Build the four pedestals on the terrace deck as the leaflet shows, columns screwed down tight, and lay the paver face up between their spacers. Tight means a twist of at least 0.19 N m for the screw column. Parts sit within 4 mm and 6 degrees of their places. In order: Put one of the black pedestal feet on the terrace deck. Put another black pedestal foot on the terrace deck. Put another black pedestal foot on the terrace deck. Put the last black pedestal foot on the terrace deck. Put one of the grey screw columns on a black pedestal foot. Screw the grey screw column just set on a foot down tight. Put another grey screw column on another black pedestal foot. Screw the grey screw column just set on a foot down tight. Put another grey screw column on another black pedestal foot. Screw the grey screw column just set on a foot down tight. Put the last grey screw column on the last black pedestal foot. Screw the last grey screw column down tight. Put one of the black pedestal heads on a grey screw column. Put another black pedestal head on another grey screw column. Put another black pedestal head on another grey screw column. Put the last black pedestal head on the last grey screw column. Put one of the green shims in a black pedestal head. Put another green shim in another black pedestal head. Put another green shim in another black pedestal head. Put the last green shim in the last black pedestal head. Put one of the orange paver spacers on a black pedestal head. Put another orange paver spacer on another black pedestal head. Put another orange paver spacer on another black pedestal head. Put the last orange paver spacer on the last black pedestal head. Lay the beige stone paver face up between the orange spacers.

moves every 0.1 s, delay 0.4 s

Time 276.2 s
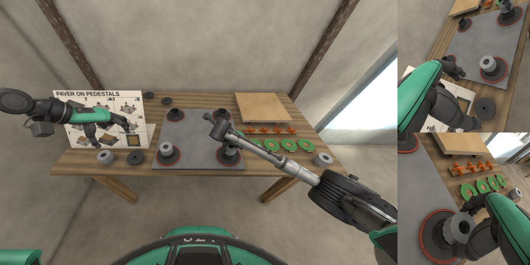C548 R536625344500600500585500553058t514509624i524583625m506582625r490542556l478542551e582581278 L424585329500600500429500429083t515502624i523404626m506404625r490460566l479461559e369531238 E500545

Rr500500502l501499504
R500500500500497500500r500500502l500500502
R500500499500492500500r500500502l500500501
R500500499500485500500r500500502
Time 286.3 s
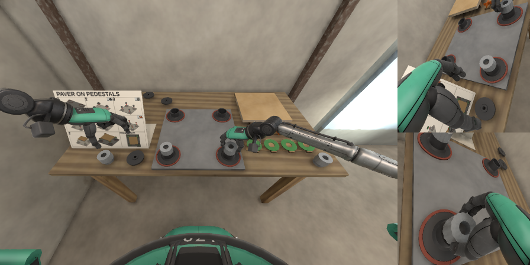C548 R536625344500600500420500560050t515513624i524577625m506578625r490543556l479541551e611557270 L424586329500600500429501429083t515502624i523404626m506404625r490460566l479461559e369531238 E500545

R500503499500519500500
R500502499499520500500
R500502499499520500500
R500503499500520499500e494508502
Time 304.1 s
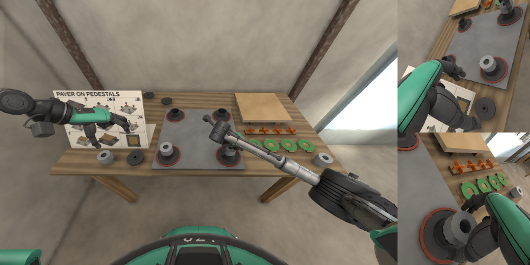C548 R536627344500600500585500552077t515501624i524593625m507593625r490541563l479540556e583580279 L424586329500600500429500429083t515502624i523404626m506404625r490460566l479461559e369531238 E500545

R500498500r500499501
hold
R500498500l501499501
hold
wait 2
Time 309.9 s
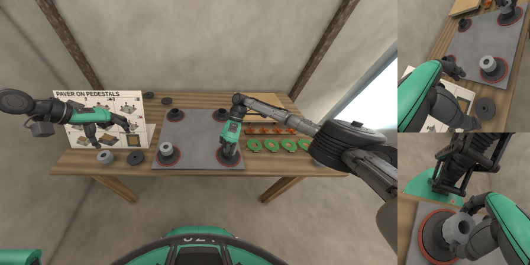C548 R536626344500600500460500408055t515511624i524581625m506581626r490540566l479539560e578557298 L424586329500600500429500429083t515502624i523404626m506404625r490460566l479461559e369531238 E500545

Rt503536492i499485497m499485495
Rt503533492i499484497m499484495r500500497l501500497
Rt502534492i499483497m499482496r500500497l501501497
R500499500r500500497
Ri498483497m500483495r500500497l500500498
Rr500500497l500500498
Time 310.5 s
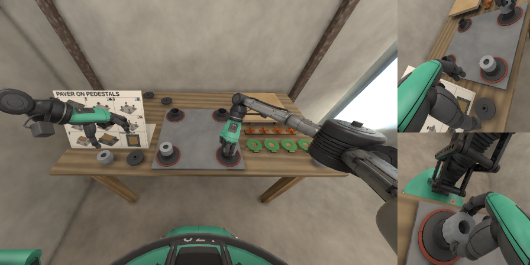C548 R536626344500600500460500408051t515513624i524579625m506579625r490540564l479539557e578557298 L424586329500600500429500429083t515502624i523404626m506404625r490460566l479461559e369531238 E500545

R500501500500503500500
R500503500500506500500
R500504500500509500500t503535491r500501498l500501499
R500505500500513500500
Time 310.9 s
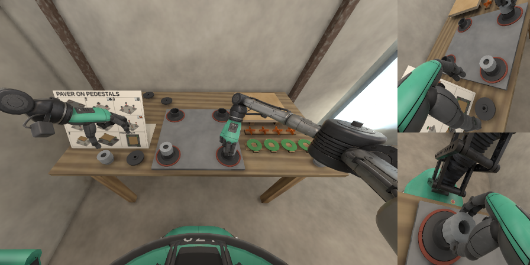C548 R536626344500600500460500408050t515513624i524578625m506579626r490540560l479540554e578557298 L424586329500600500429500429083t515502624i523404626m506404625r490460566l479461559e369531238 E500545

R500505500500517500500
R501505499500519500500r499501499l500501499
R501505499500519500500
R501505499500519500500
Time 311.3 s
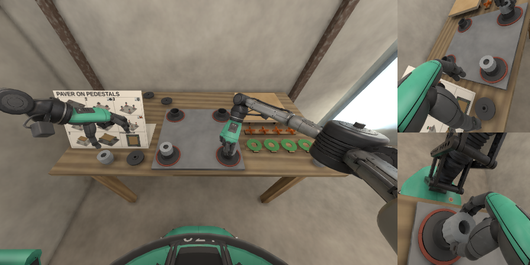C548 R536626344500600500453500412050t515513624i524578625m506578625r490540558l479540552e579557297 L424586329500600500429501429083t515502624i523404626m506404625r490460566l479461559e369531238 E500545

R501505500500520500500r500502499
R500505500499520500500
R501505499499520500500e516501489
R501505499500520500500
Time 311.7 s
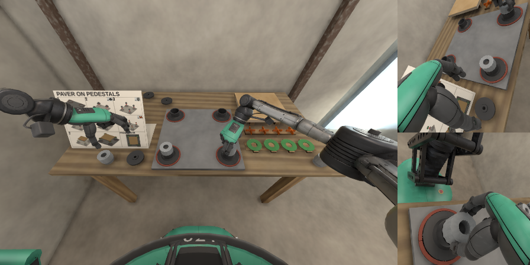C548 R536626344500600500432500427050t515513624i524578625m506578625r490541556l478541551e585559294 L424586329500600500429501429083t515502624i523404626m506404625r490460566l479461559e369531238 E500545

R501505499500520500500
R501505499500520500500
R501505499500520500500
R501505499500519500500
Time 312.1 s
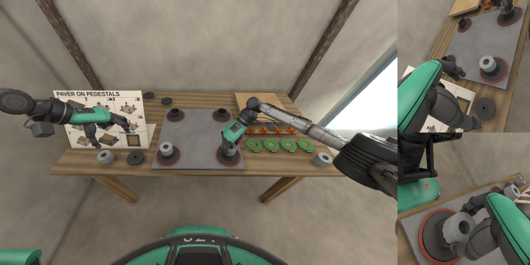C548 R536626344500600500414500449050t515513624i524578625m506578625r490543556l478542551e592560289 L424586329500600500429501429083t515502624i523404626m506404625r490460566l479461559e369531238 E500545

R501505499500519500500
R501505499500520500500
R501505499499520500500e513496489
R501505499499520500500
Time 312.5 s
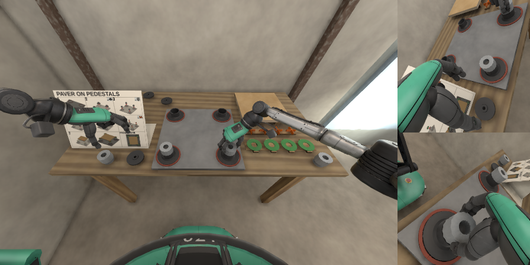C548 R536626344500600500403500476050t515513624i524578625m506578625r490543556l478542551e599560284 L424585329500600500429501429083t515502624i523404626m506404625r490460566l479461559e369531238 E500545

R501505499500519500500
R501505499500519500500
R501505499500520500500
R501505499500520500500
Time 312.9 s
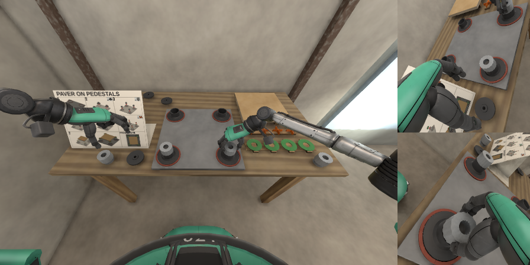C548 R536626344500600500400500504050t515513624i524578625m506579625r490543556l478542551e604559279 L424585329500600500429501429083t515502624i523404626m506404625r490460566l479461559e369531238 E500545

R501505499499520500500
R501505499499520500500
R500505499500520500500
R501505499500519500500
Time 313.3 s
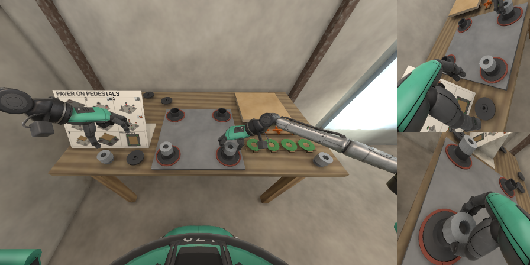C548 R536626344500600500405500532050t515513624i524578625m506579625r490543556l478542551e608557275 L424585329500600500429501429083t515502624i523404626m506404625r490460566l479461559e369531238 E500545

R501505499500519500500
R501505499499520500500
R501505499499520500500
R501505499500520499500
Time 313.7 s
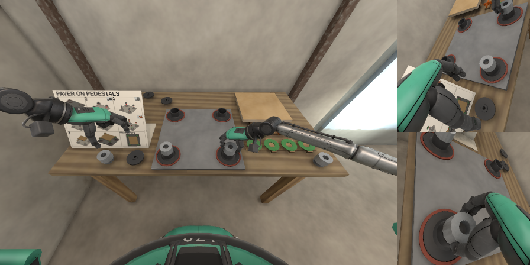C548 R536626344500600500418500558050t515513624i524578625m506579625r490543556l478542551e611556272 L424585329500600500429501429083t515502624i523404626m506404625r490460566l479461559e369531238 E500545

R501505499500520499500
R501505499500520500500
R501505499499520500500e496507500
R501505499499520500500
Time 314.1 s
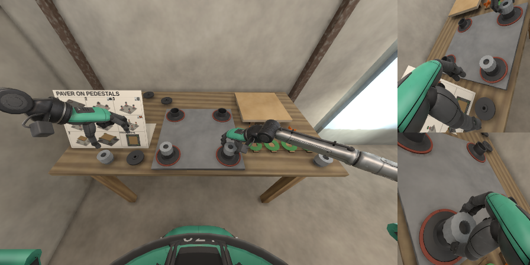C548 R536626344499600500438499578050t514514624i524578625m506579625r490543556l478542551e611557270 L424585329500600500429501429083t515502624i523404626m506404625r490460566l479461559e369531238 E500545

R501505498500519499500
R501505498500519499500
R501505498499520499500
R501505498499520500500t505534491m500483496
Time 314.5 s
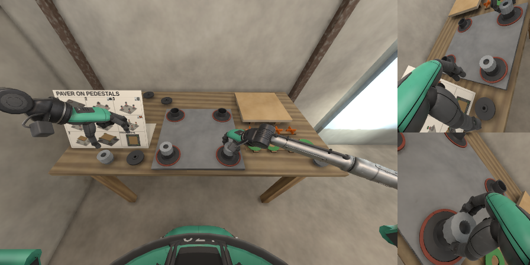C548 R536627344499600500463499593050t514514624i524578625m506579625r490543556l478542551e610560269 L424585329500600500429501429083t515502624i523404626m506404625r490460566l479461559e369531238 E500545

R501506498499520500500
R501505498499520499500
R501505498499520499500
R500505499500520499500
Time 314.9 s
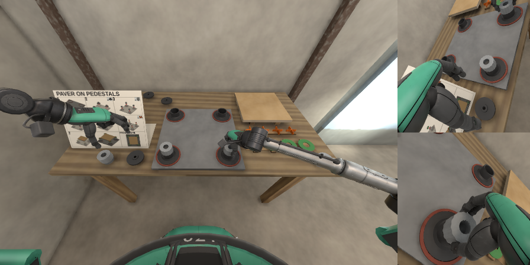C548 R536627344500600501490499599050t514514624i524578625m506579625r490543556l478542551e607565270 L424585329500600500429501429083t515502624i523404626m506404625r490460566l479461559e369531238 E500545

R500505499499520499500
R500505499499521500500t507534492e485509508
R501505499499521500500
R501505499499520500500
